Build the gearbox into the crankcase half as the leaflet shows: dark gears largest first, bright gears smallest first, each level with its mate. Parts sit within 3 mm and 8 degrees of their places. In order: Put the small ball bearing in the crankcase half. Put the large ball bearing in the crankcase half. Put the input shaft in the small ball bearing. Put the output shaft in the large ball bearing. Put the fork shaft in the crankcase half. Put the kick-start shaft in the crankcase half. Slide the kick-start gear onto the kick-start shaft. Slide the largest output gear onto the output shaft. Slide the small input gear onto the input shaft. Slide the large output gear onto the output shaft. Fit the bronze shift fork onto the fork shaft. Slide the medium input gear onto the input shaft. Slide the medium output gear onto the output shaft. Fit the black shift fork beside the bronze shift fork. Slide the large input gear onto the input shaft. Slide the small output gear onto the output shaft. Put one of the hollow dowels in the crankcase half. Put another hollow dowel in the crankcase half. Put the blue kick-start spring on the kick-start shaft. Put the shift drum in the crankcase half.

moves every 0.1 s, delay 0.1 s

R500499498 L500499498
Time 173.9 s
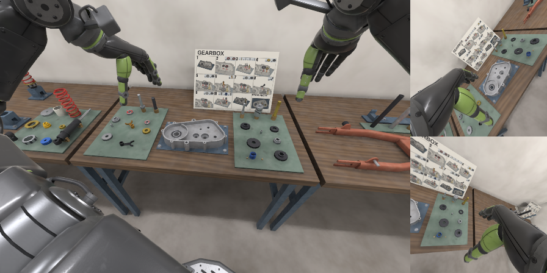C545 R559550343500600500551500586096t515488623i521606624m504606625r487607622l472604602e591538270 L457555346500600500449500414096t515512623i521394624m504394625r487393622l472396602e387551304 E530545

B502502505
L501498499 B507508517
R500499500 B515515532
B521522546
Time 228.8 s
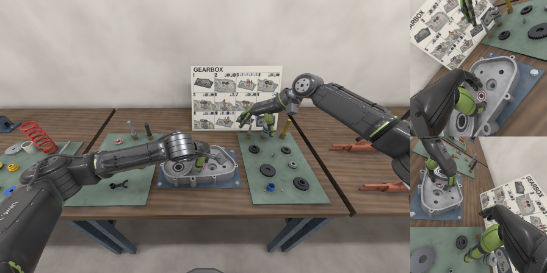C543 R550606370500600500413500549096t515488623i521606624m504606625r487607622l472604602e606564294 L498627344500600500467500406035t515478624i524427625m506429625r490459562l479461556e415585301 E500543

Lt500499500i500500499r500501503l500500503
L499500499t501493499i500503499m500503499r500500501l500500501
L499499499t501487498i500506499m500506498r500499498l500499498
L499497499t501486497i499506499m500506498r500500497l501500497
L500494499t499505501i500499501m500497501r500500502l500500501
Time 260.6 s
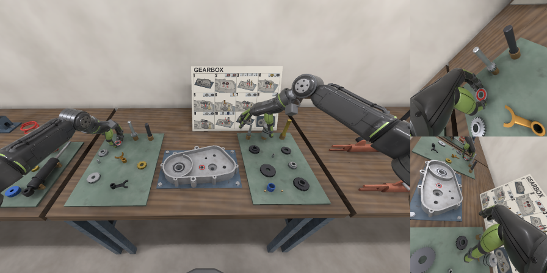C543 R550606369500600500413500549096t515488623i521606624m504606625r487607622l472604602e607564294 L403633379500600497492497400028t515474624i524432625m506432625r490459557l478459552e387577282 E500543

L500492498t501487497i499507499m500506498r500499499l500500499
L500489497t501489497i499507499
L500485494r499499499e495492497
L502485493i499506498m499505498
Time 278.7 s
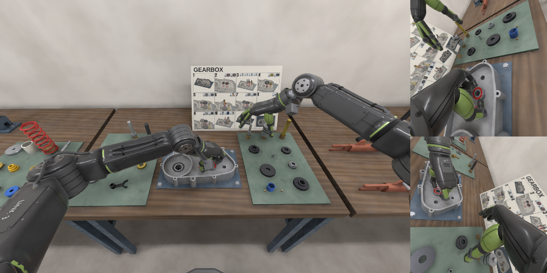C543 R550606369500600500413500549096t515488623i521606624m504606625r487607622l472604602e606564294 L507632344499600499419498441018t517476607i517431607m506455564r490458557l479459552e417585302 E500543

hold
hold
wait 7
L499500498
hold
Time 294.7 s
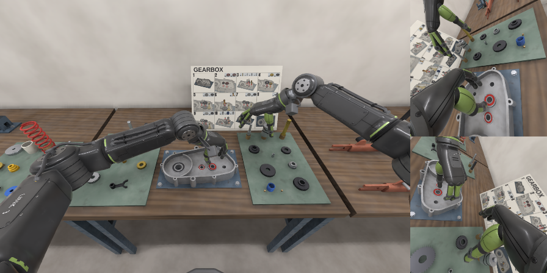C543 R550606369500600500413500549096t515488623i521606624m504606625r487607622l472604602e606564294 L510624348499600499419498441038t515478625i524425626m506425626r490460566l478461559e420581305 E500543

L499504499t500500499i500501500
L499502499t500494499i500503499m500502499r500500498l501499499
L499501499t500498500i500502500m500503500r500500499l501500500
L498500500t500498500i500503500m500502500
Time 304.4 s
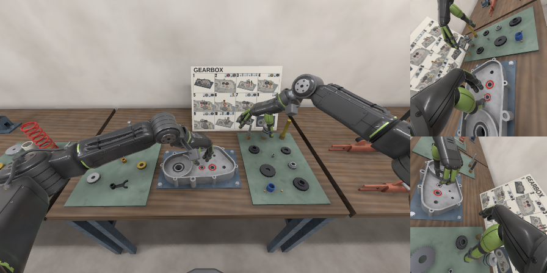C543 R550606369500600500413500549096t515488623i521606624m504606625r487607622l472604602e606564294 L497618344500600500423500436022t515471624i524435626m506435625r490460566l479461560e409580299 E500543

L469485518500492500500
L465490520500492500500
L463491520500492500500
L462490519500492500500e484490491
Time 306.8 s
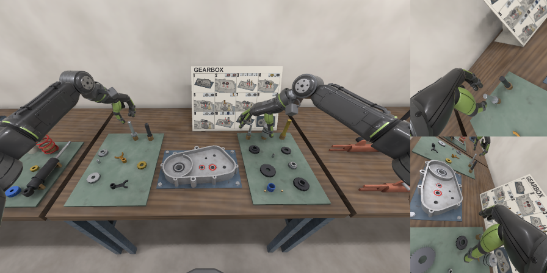C543 R550606369500600500413500549096t515488623i521606624m504606625r487607622l472604602e607564294 L419606389500600500467500406034t515478624i524429626m506429625r490460566l479461560e395568293 E500543

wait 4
L501498498
hold
L501499499
hold
hold
hold
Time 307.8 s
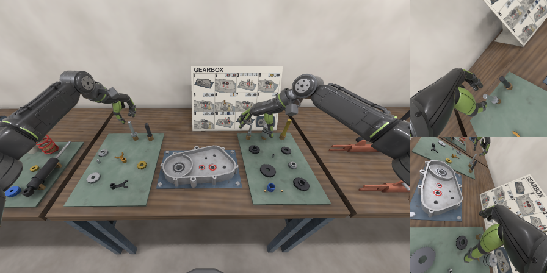C543 R550606369500600500413500549096t515488623i521606624m504606625r487607622l472604602e607564294 L420606389500600500467500406034t515478624i524429626m506429625r490460566l479461560e395568293 E500543

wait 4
L501502497t500499500i500501500m500501500
L501506496m500500501
L501509496t501494499i500504499m500502499r500500499l500500499
L501511497t500497500i500503500m500503500r500500501l501500500
L501512498t500496499i500503499m500503499r500499500
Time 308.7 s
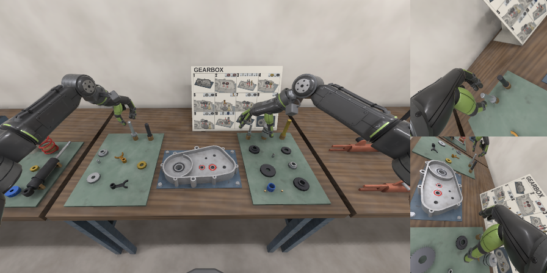C543 R550606369500600500413500549096t515488623i521606624m504606625r487607622l472604602e607564294 L420608388500600500467500406031t515476624i524431625m506430625r490460566l479461559e394569292 E500543

L501510499t500498500i500503500m500503500r500500501
L501507499i500501500m500501500r500500499
L500505499t501493499i500503500m500503500r500500498l500500498
Lt500500501i500501500m500500501r499500500l499500500
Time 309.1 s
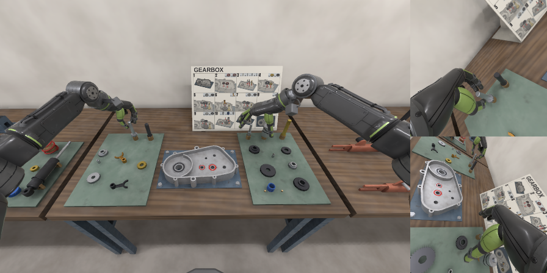C543 R550606369500600500413500549096t515488623i521606624m504606625r487607622l472604602e607564294 L420613387500600500467500406024t515472624i524434625m506433625r490460566l479461560e394571292 E500543

L501499499t500494499i500504499m500503499r500500499l500500499
Lt500501500i500501500m500501500r500500501l500500501
Lt500494499i500503500m500504499r500500499l500500499
Lt499499501i500502501m500503501r500500501l500500501
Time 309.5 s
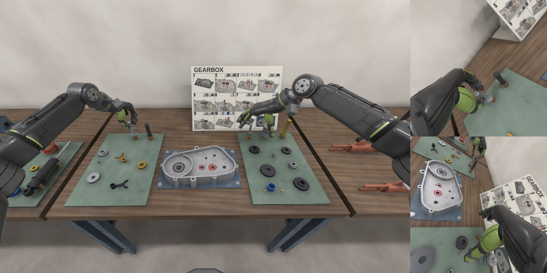C543 R550606369500600500413500549096t515488623i521606624m504606625r487607622l472604602e607564294 L420614387500600500467500406017t516468623i524437625m506435624r490460565l479461559e395572292 E500543

Li500503501m500504501
Lt500499501i500504500m500504501
Lt500497500i500506500m500505500
Lt500496500i500506500m500506500
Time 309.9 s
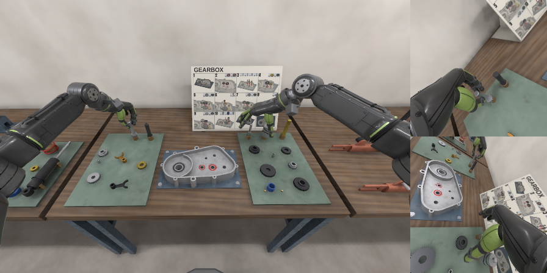C543 R550606369500600500413500549096t515488623i521606624m504606625r487607622l472604602e607564294 L420614387500600500467500406012t515466624i524440626m506440626r490460566l479461560e395572292 E500543

Lt500501500i500505500m500501500
Lt500498499i500502499m500502499
Lt501490497i499503498m500505497r500500499l500500499
Lt502484495i499505498m499507497r500500497l501500497
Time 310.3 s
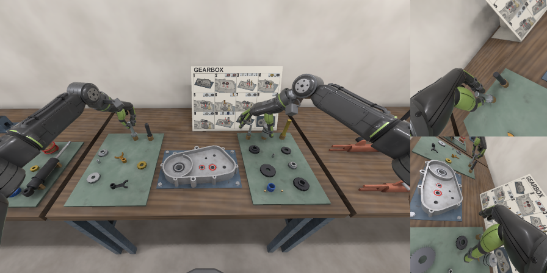C543 R550606369500600500413500549096t515488623i521606624m504606625r487607622l472604602e607564294 L420614388500600500467500406008t515467625i524446626m506442626r490460566l479461560e395572292 E500543

Lt501487496i499504498
Lr500500497l501499497
Lm500507497r500500497l501500497
Ll500500498
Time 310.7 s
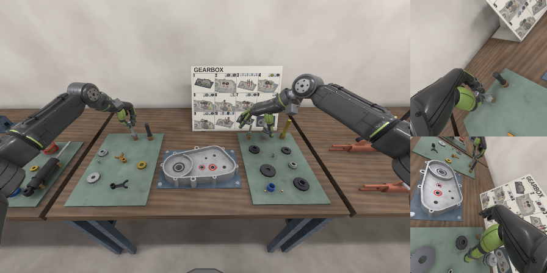C543 R550606369500600500413500549096t515488623i521606624m504606625r487607622l472604602e607564294 L420614387500600500467500406004t515464624i524447625m506442626r490460563l479461556e395572292 E500543

Li499504499r500500497l500500498
hold
Lr500499497l500499498
hold
L500497499
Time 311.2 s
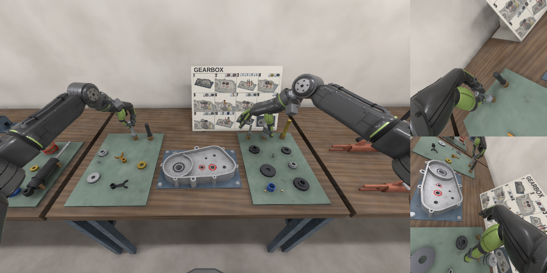C543 R550606369500600500413500549096t515488623i521606624m504606625r487607622l472604602e607564294 L420614387500600500467500406004t516464624i524447625m506442626r490460558l479460553e395572292 E500543

L500495499t500489497r500499499l500499499
L500492499
L500489499
L500487499m500508496r499499499l500499499
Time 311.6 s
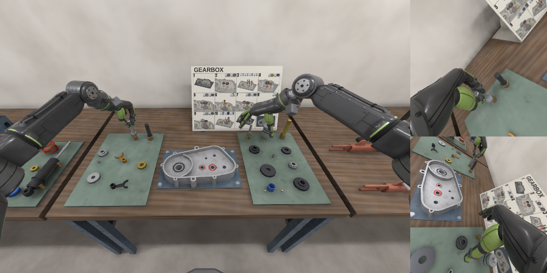C544 R549609371500600500413500550096t515488623i521606624m504606625r487607622l472604602e606567295 L419615390500600500466500406004t515463624i524446625m506442626r490459557l478459552e393574294 E500543

L501484499t500489496
L501482499t500487495i499505498m500509495r500499499
L501483499t500485494m499510495r500499499
L502484498t500484494i498506498
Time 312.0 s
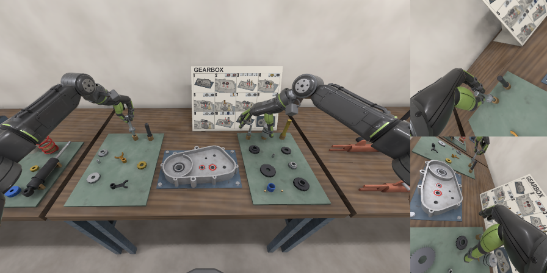C543 R550606369500600500413500549096t515488623i521606624m504606625r487607622l472604602e607564294 L420606387500600500467500406004t515463624i524447625m507442626r490458556l478458551e394569292 E500543

L503484496e499491501
L504485494
L505487492
L504492494
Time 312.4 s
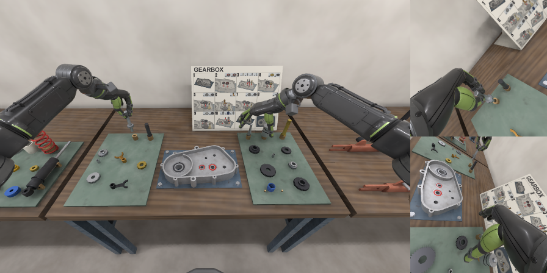C544 R549609371500600500413500550096t515488623i521606624m504606625r487607622l472604602e606567295 L421603389500600500466500406003t515463624i523447625m505442626r490457556l478458551e392569295 E500543

hold
hold
hold
hold
hold
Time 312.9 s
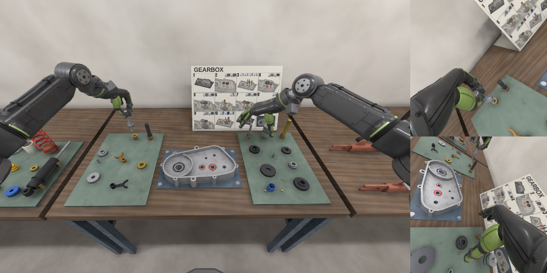C543 R550606369500600500413500549096t515488623i521606624m504606625r487607622l472604602e607564294 L422599385500600500467500406003t515463624i523447625m505442626r490457556l478458551e393565291 E500543

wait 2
L508498495
L516498491t499485495i499505498m500511495
L524498486
L530498483
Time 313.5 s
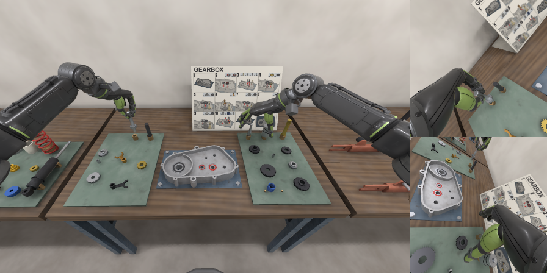C544 R549609371500600500413500550096t515488623i521606624m504606625r487607622l472604602e606567295 L426602385500600500466500406004t515463624i523447625m506442626r490457556l478458551e391568294 E500543

L534497481
L534497481
L533497481
L534497480e503498503
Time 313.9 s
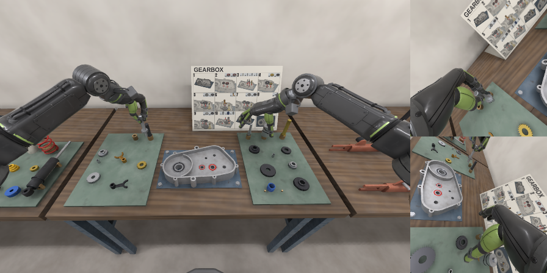C543 R550606369500600500413500549096t515488623i521606624m504606625r487607622l472604602e607564294 L441598375500600500467500406004t515463624i523447625m506442626r490457556l478458551e392566290 E500543

L534499480
L534499479
L534499479
L534498479
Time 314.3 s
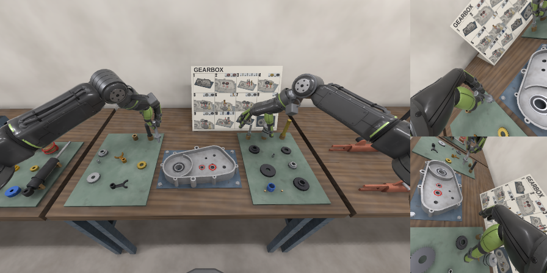C543 R550606369500600500413500549096t515488623i521606624m504606625r487607622l472604602e607564294 L456598366500600500467500406003t515463624i523447625m506442626r490457556l478458551e393566292 E500543

L534497480
L533497481
L532497482
L532498482e516498511
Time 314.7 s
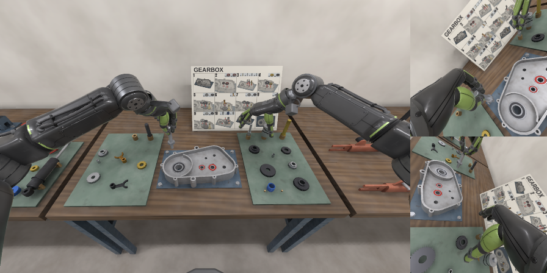C543 R550606369500600500413500549096t515488623i521606624m504606625r487607622l472604602e607564294 L471598358500600500467500406003t515463624i523447625m506442626r490457556l478458551e398567296 E500543

L531498482
L531498481
L532499481
L532499482
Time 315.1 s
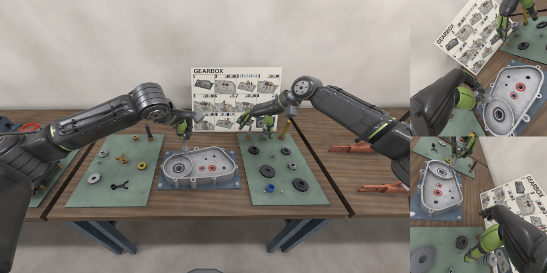C543 R547607370500600500413500549096t515488623i521606624m504606625r487607622l472604602e605563295 L483598351500600500467500405003t515463624i523447625m506442626r490457556l478458551e403567301 E500543

L529505483e521501511
L523511486
L515515491
L507516495
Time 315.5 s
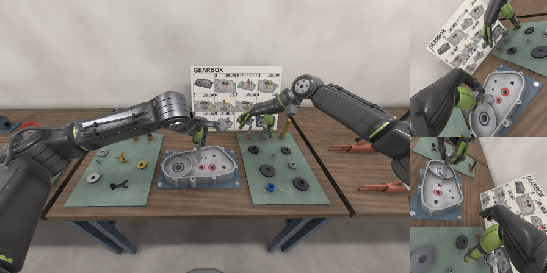C543 R550607369500600500413500549096t515488623i521606624m504606625r487607622l472604602e606564294 L497602344500600500467500406003t515463624i523447625m506442626r490457556l478458551e414568305 E500543

L503514497
L501509497
L500504498
hold
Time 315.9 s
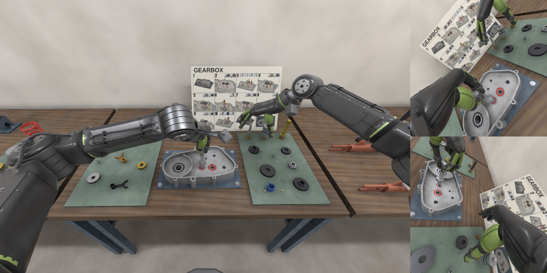C543 R550607369500600500413500549096t515488623i521606624m504606625r487607622l472604602e606564294 L499608343500600500467500406003t515463624i523447625m506442626r490457556l478458551e416572305 E500543

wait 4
L498499499t499485494i499503498m500512494
hold
hold
hold
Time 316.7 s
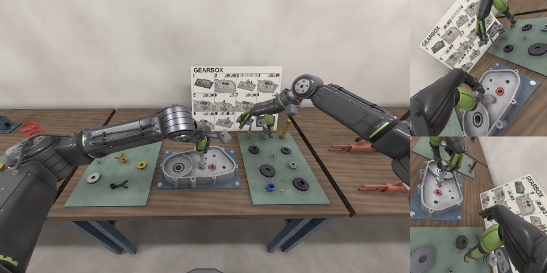C543 R550607369500600500413500549096t515488623i521606624m504606625r487607622l472604602e606564294 L498608343500600500467500406004t515463624i523447624m507442626r490457556l478458551e415572305 E500543

hold
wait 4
L499499500501500500500
L498500500502500501500
hold
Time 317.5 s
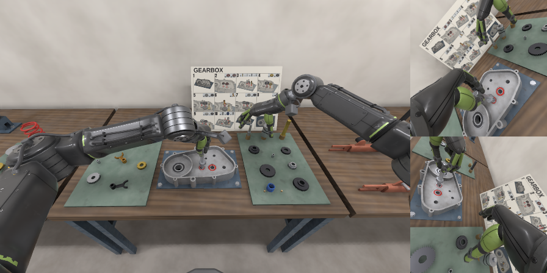C543 R550607369500600500413500549096t515488623i521606624m504606625r487607622l472604602e606564294 L498608343500600500467500406004t515463624i523447624m507442626r490457556l478458551e415572305 E500543

L498500499501500501500
L498501500
L498501499501500500500
Li499503500
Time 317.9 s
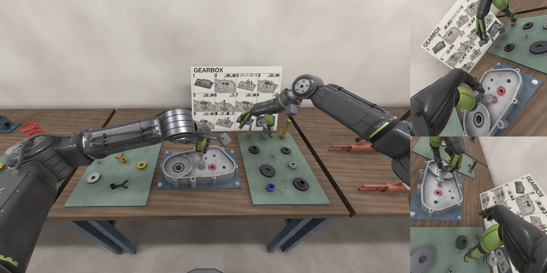C543 R550607369500600500413500549096t515488623i521606624m504606625r487607622l472604602e606564294 L498609344498600502467501406004t515463624i523447624m507442626r490457556l478458551e415572305 E500543

hold
hold
hold
hold
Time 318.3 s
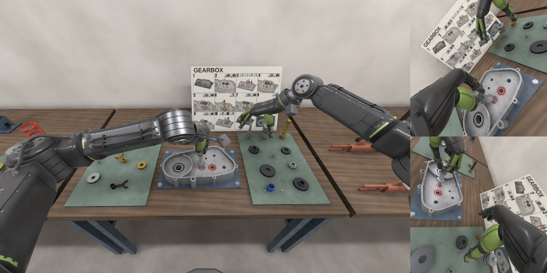C543 R550607369500600500413500549096t515488623i521606624m504606625r487607622l472604602e606564294 L498609343499600503467502406004t514463624i523447625m507442626r490457556l478458551e415573305 E500543

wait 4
L500498499
hold
L500498499
L500499499
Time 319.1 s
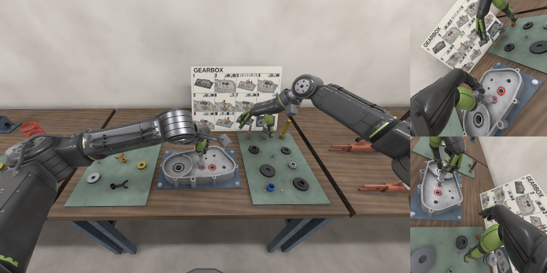C543 R550607369500600500413500549096t515488623i521606624m504606625r487607622l472604602e606564294 L498609343499600502467502406004t514463624i523447625m507442626r490457556l478458551e415573305 E500543

L500499499
L500499499t501485494
L500499499
hold
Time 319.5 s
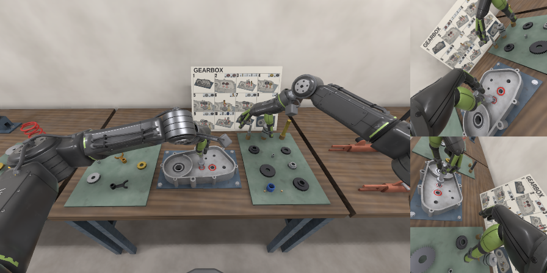C543 R550607369500600500413500549096t515488623i521606624m504606625r487607622l472604602e606564294 L498609343499600503467502406004t515463624i523447625m507442626r490457556l478458551e415573305 E500543

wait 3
Lm499513493
hold
hold
L500498499
hold
L499497499
hold
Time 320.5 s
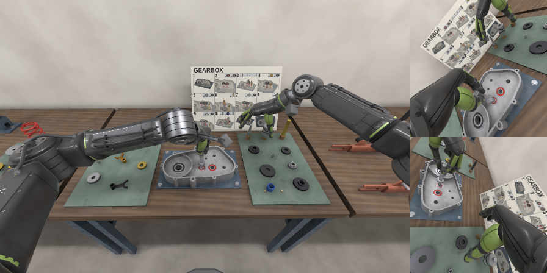C543 R550607369500600500413500549096t515488623i521606624m504606625r487607622l472604602e606564294 L498609343499600502467502406004t515463624i523447625m507442626r490457556l478458551e416573305 E500543

hold
L499498499
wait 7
L498499500500500499500
hold
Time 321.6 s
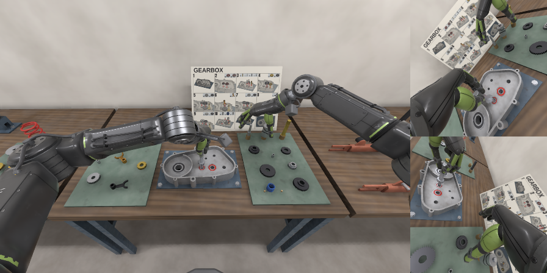C543 R550607369500600500413500549096t515488623i521606624m504606625r487607622l472604602e606564294 L498608343499600503467502406004t515463624i523447625m507442626r490457556l478458551e415573305 E500543

L498499499500500498500
L499499499499500498500
L499498499499500498500
L499498499500500498500
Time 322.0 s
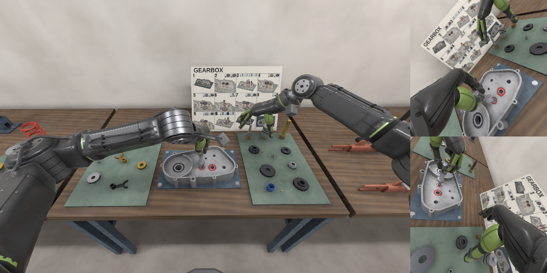C543 R550607369500600500413500549096t515488623i521606624m504606625r487607622l472604602e606564294 L498609344501600502467502406004t515463624i523447625m507442626r490457556l478458551e414573304 E500543

L499498499
hold
hold
hold
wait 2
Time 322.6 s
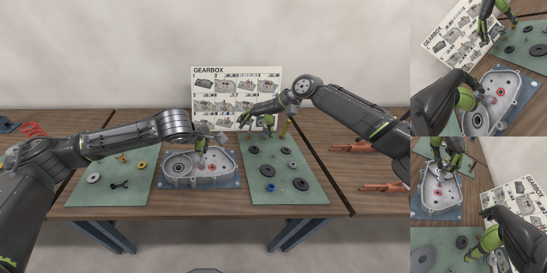C543 R550607369500600500413500549096t515488623i521606624m504606625r487607622l472604602e606564294 L498608344503600502467502406004t515463624i523447625m507442626r490457556l478458551e414573304 E500543

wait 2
Lt501485495i500502499m498513493
hold
L500499499
L500500499
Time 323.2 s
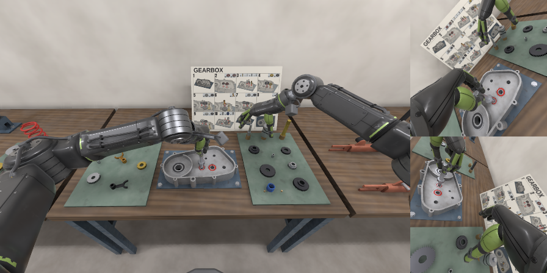C543 R550607369500600500413500549096t515488623i521606624m504606625r487607622l472604602e606564294 L498608344503600502467502406003t516463624i524447625m505443625r490457556l478458551e414573304 E500543

hold
L499500499
L499500499
L499500499t498486495
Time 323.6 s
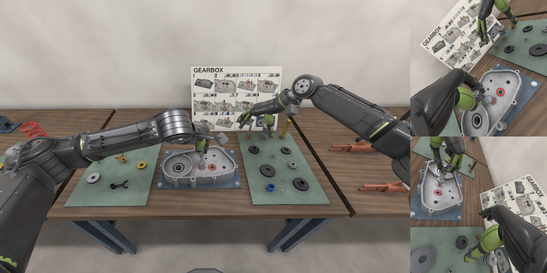C543 R550607369500600500413500549096t515488623i521606624m504606625r487607622l472604602e606564294 L498609344502600502467502406003t516462624i524446625m505443625r490457556l478458551e414574304 E500543

L500500499
L500500499
hold
hold
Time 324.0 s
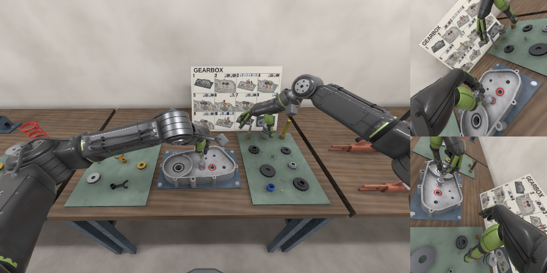C543 R550607369500600500413500549096t515488623i521606624m504606625r487607622l472604602e606564294 L498610344503600502467502406003t516462624i524446625m505443625r490457556l478458551e414574304 E500543

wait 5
L499499499
L499501500
Lt497486495i499503499
L499501499
L499502499
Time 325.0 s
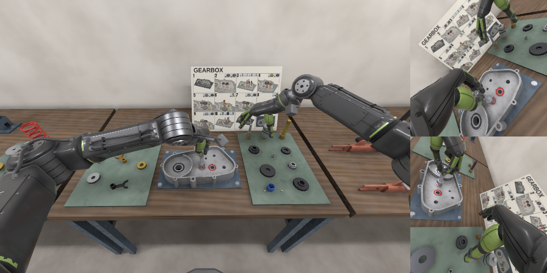C543 R550607369500600500413500549096t515488623i521606624m504606625r487607622l472604602e606564294 L498610344503600502467502406003t515463624i524447625m505443625r490457556l478458551e414575304 E500543

L499502499
L499501499
L500501499
hold
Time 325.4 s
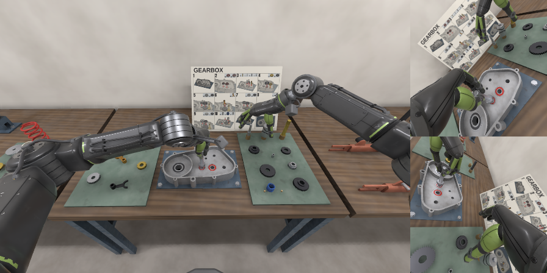C543 R550607369500600500413500549096t515488623i521606624m504606625r487607622l472604602e606564294 L498612344503600502467502406003t515463624i524447625m505443625r490457556l478458551e414575303 E500543

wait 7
L499500499
L499502498
L498503499
L498503500t496486495
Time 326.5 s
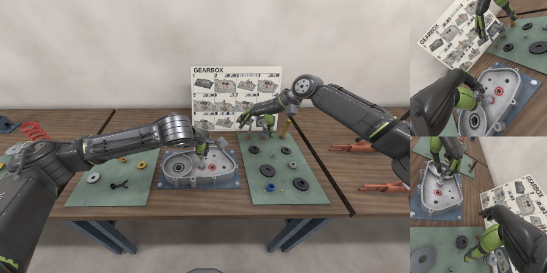C543 R550607369500600500413500549096t515488623i521606624m504606625r487607622l472604602e606564294 L498613344503600502467502406003t515463624i524447625m505443625r490457556l478458551e414576303 E500543

L499503500
L500502499
hold
hold
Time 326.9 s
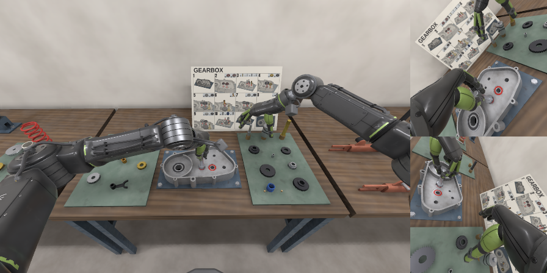C543 R550607369500600500413500549096t515488623i521606624m504606625r487607622l472604602e606564294 L498614344503600502467502406003t514463624i524447625m505442625r490457556l478458551e414577303 E500543

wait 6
L499500499t498485494
L499501499
L499501499
hold
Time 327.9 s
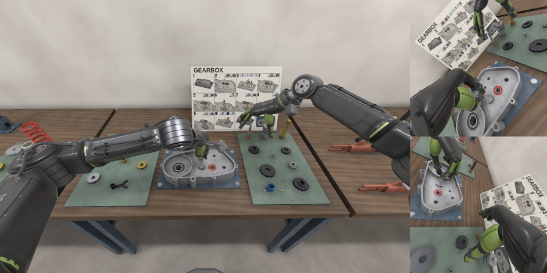C543 R550607369500600500413500549096t515488623i521606624m504606625r487607622l472604602e606564294 L498615344503600502467502406003t514463624i524447625m505442625r490457556l478458551e414577303 E500543

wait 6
Lt499492497i499501499m500507496
Lt500499500i500501500m500501500
L499499500t500502500i500498500m500498500
Lt500504500i500496500m500496500
Lt500509500i501488500m500491500r500501502l500501501
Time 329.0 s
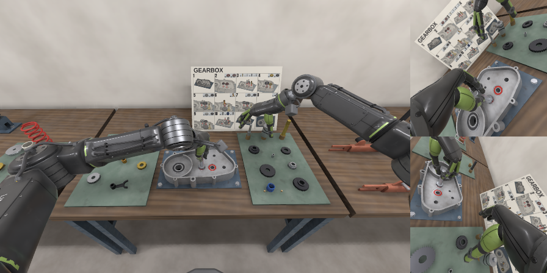C543 R550607370500600500413500549096t515488623i521606624m504606625r487607622l472604602e606564294 L498615344502600502467502406007t514465624i524446625m505441625r490457556l478458551e414577303 E500543

Lt500516500i500481500m500486500r500501504l500502504
Lt501512500i500485500m501490500l501502506
Lt501505500i500492500r500501506l500501504
Lr500500504l500500503
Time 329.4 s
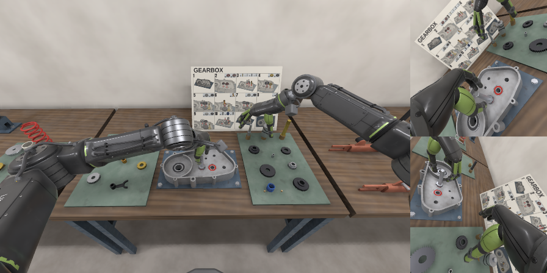C543 R550607369500600500413500549096t515488623i521606624m504606625r487607622l472604602e606564294 L498615344502600502467502406037t515479624i524428625m506428625r490458560l478460555e414577303 E500543

Lr500499503
Lr500500502l501500502
hold
hold
L500490499t500501500m500499500r500501501l500501501e500492503
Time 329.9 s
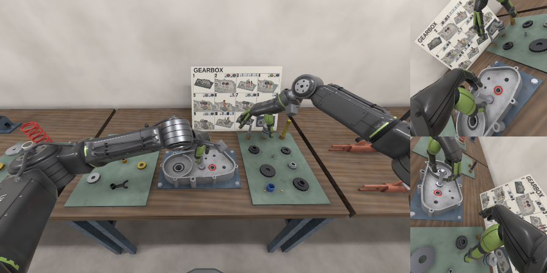C543 R550607369500600500413500549096t515488623i521606624m504606625r487607622l472604602e606564294 L498615344503600502467502406036t515479624i524428625m506427625r490459564l479460558e414577303 E500543

L499481500t500502500i500498500m500498500
L496472501r500501501
L492468503t500503500i500498500m500498500
L484476510500502500500t500502500
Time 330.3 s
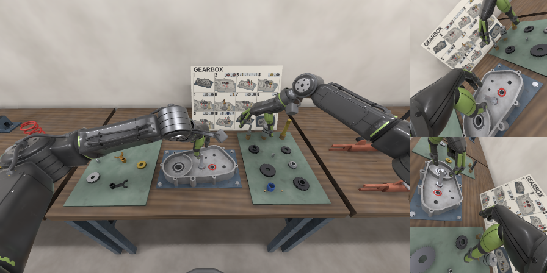C543 R550606369500600500413500549096t515488623i521606624m504606625r487607622l472604602e606564294 L497605345503600502467503406040t515480624i524426625m506425625r490460566l478461559e413572304 E500543

L476488517500505500500t500502500i500498500m500498500
L469494521500506500500
L465496523500506501500t500502500i500498500
L465498524500505501500m500499500
